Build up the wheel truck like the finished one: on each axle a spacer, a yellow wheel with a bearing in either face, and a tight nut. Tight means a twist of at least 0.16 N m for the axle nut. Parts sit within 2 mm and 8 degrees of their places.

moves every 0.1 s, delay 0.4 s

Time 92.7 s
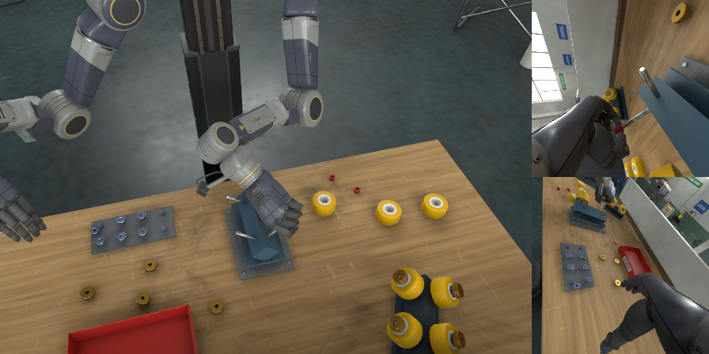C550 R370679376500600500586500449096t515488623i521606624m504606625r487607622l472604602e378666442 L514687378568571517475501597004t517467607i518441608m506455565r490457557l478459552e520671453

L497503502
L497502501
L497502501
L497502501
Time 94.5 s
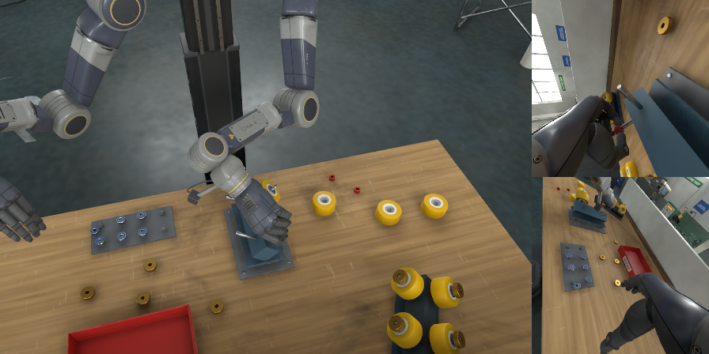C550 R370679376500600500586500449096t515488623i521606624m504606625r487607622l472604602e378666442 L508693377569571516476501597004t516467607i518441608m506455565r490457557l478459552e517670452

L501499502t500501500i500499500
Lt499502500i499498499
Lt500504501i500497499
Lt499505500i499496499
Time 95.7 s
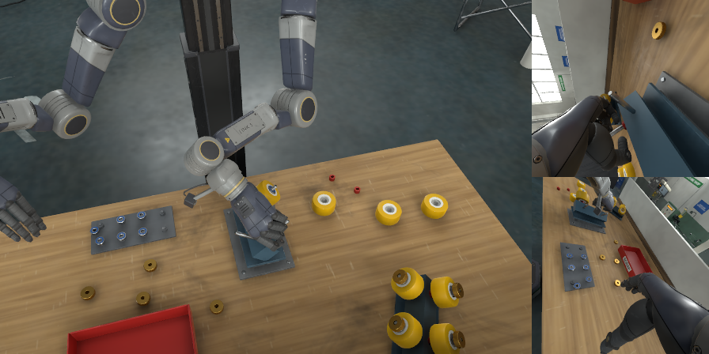C550 R370679376500600500586500449096t515488623i521606624m504606625r487607622l472604602e378666442 L507695376568571516476501597016t516475606i517432608m506456570r490458561l479461555e516670451

hold
L498495500
L495491500
L492488499
L491485498
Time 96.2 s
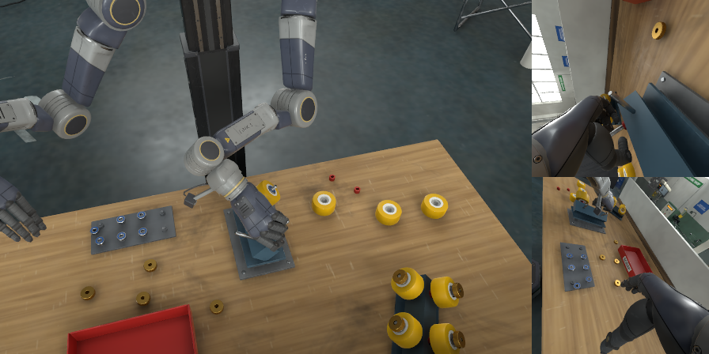C550 R370679376500600500586500449096t515488623i521606624m504606625r487607622l472604602e378666442 L507695376568571516476501597016t517475606i517431608m506457574r490459566l478461560e516670451

L490483499
L488482501t500501500i500499500
L483480505501502503500
L477479508501504505500t500502500i500498500
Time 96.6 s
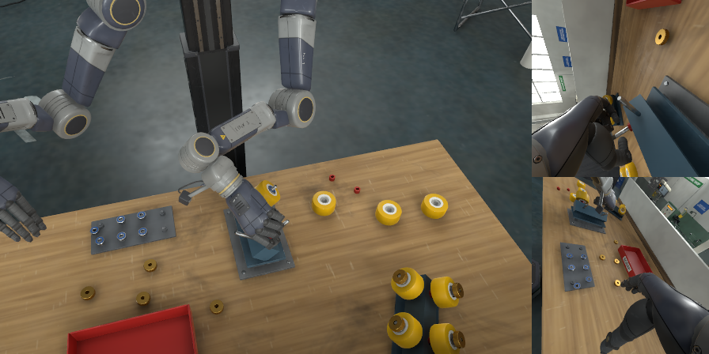C550 R370679376500600500586500449096t515488623i521606624m504606625r487607622l472604602e378666442 L503690375568571516476501597016t517475606i517431608m506457574r490459566l478461560e514668449

L471479511501507507500t500501500
L466482513501509510500t500501500i500498500
L464486514501511512500t500501500
L463490514502511512500
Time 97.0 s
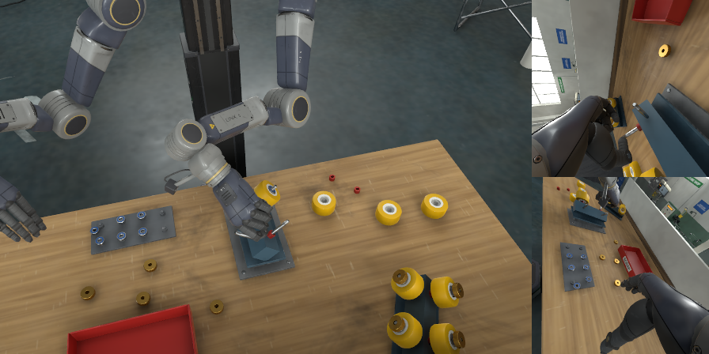C550 R370679376500600500586500449096t515488623i521606624m504606625r487607622l472604602e378666442 L495681376566574515479500598018t517476606i517430608m506457574r490459566l478461560e510665446

L462495514502511512500t500501500
L461497514502511512500t500501500i500499500
L461497514502511512500t500501500
L462497514501511512500t500502500i500498500e493499502
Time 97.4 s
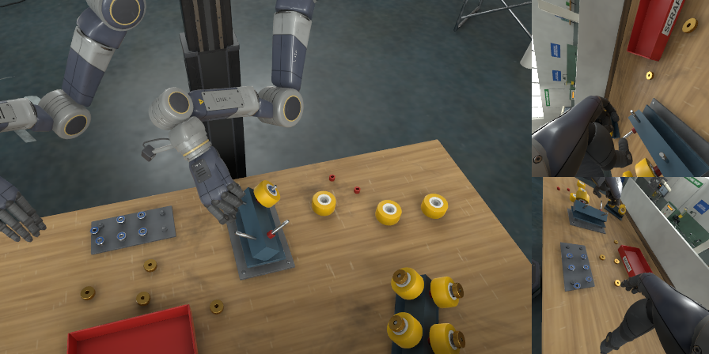C550 R370679376500600500586500449096t515488623i521606624m504606625r487607622l472604602e378666442 L481676381556582507493496600020t517478606i517429608m506457574r490459566l478461560e507664446

L462499514501511513500t500501500
L463503514502512513500t500501500
L464506514502512512500i499499500
L466509513502511512500t499501500i499499500
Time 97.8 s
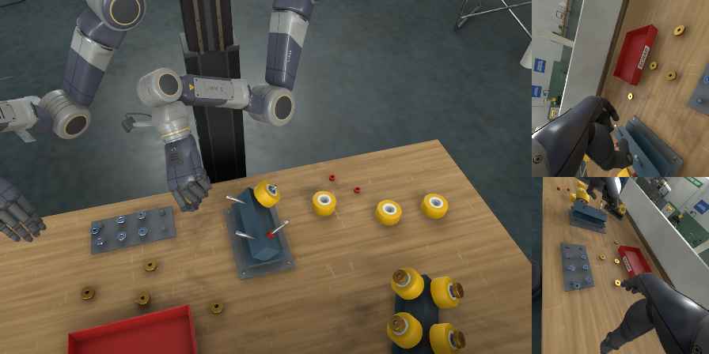C550 R370679376500600500586500449096t515488623i521606624m504606625r487607622l472604602e378666442 L460675387540592501513493599022t517479606i517427608m506457574r490459566l478461560e501664448

L466513514502511512500
L466516515501511513500t500501500i500499500
L468520514501510512500t500501500
L472524512501509511500
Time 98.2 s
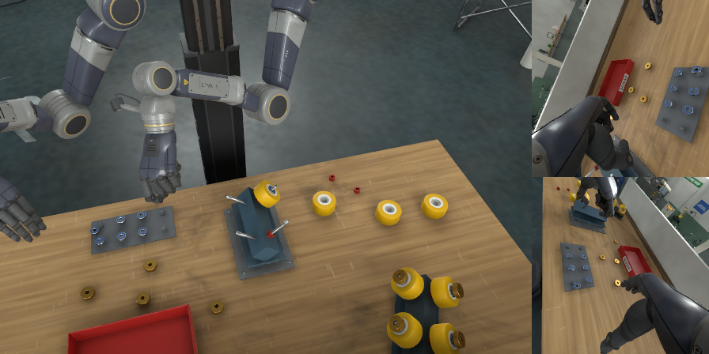C550 R370679376500600500586500449096t515488623i521606624m504606625r487607622l472604602e378666442 L445677392524597498530494595023t517480606i517426608m506457574r490459566l478461560e499665450

L478526510501507508500
L484525507501505505500
L489522504
L494520502
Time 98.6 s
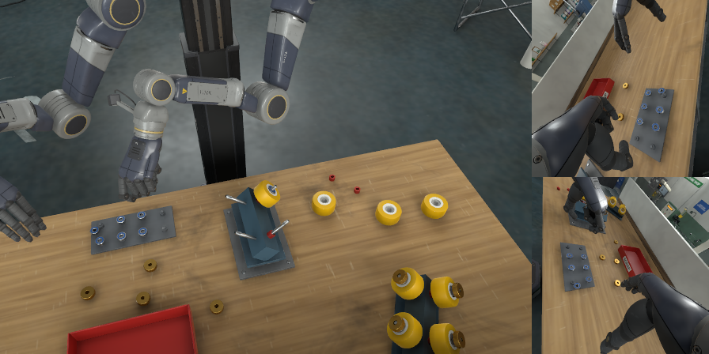C550 R370679376500600500586500449096t515488623i521606624m504606625r487607622l472604602e378666442 L427687398504600498547499588025t516481607i516425608m506457574r490459566l478461560e500670456

L498515502499500501500
L500509502
L501504501
L501501501
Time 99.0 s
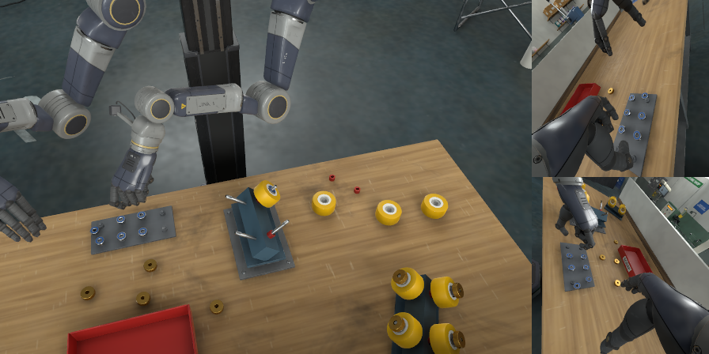C550 R370679376500600500586500449096t515488623i521606624m504606625r487607622l472604602e378666442 L422697400500600500551500586026t516481607i516425608m506457574r490459566l478461560e500671459

hold
hold
hold
hold
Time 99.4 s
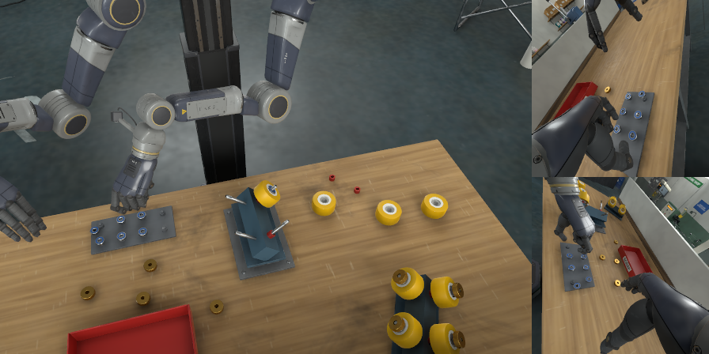C550 R370679376500600500586500449096t515488623i521606624m504606625r487607622l472604602e378666442 L421700400499600499551501586026t516481607i516425608m506457574r490459566l478461560e501672460

hold
L501498501
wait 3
Lt500501501i500499502m500500501
Lt501505508i500493510m499499512
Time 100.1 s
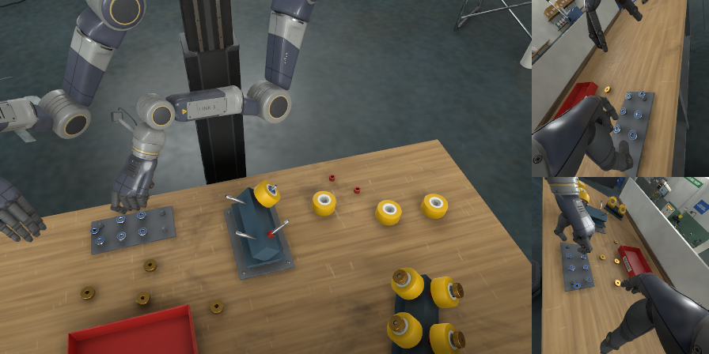C550 R370679376500600500586500449096t515488623i521606624m504606625r487607622l472604602e378666442 L421700400499600499551501586026t516481607i516425608m506457574r490459566l478461560e501672460

Lt502514516i502481516m498485535
Lt500524516i503474514m499463547
Lt499524509i506479506m501442538
Lt499516501i506490500m502456518
Lt498508498i505497499m502471502
Lm500488499
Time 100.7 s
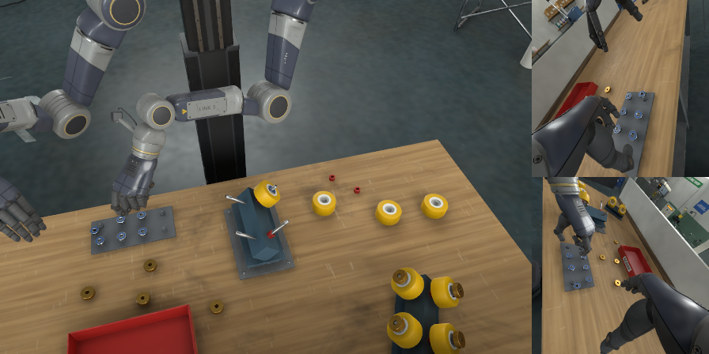C550 R370679376500600500586500449096t515488623i521606624m504606625r487607622l472604602e378666442 L421700400499600499551501586055t518495622i517405624m505445608r490459566l478461560e501672460

Lm500493499
Lt499492502i500501500m500504500
L501502501t500491502i500503500m500505500
L501505501t500488501i500506500m500507500
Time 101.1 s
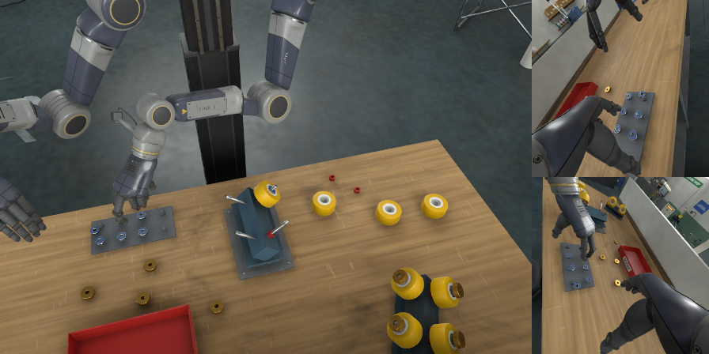C550 R370679376500600500586500449096t515488623i521606624m504606625r487607622l472604602e378666442 L421700400499600499551501586096t516511623i523398626m507398626r490459566l478461560e501672460

L501507501t500488500i500506499m500512500
L500507501t500490500m500512500
L501507502t500488500i500507499m500512500
L501507502t500487500i500510500m500512500
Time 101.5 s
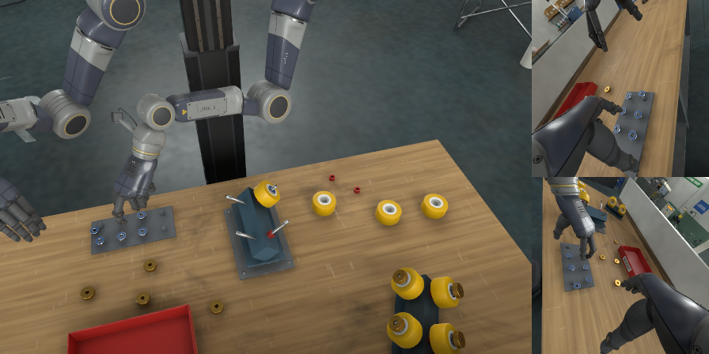C550 R370679376500600500586500449096t515488623i521606624m504606625r487607622l472604602e378666442 L421701400499600499551501586087t515503625i523403627m506400625r490459566l478461560e501672460

L501508501t500488500i500511500m500512500
L501509500t500491500i500511500m500512500
L500509501t500498500i500510500m500505500
L500509501t500498500i500505500m500505500
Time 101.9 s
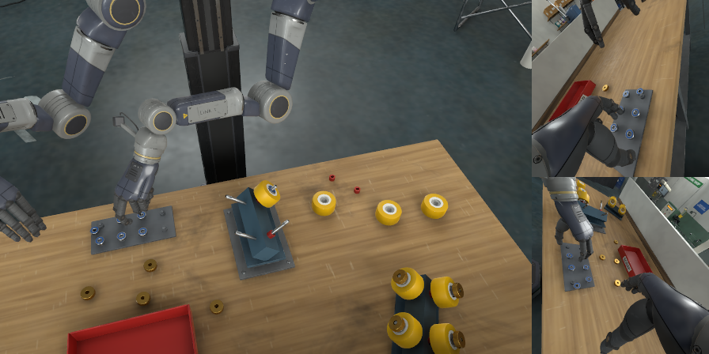C550 R370679376500600500586500449096t515488623i521606624m504606625r487607622l472604602e378666442 L421704400499600499551501586060t515489625i523412626m506415625r490459566l478461560e502673461

L500509502t500501500m500501500
L501507501t500496499i500502499m500504499r500500499l501500499
L501504501t500498500i500503500m500501500r500501500l501500500
Lt500497500i500502500m500502500
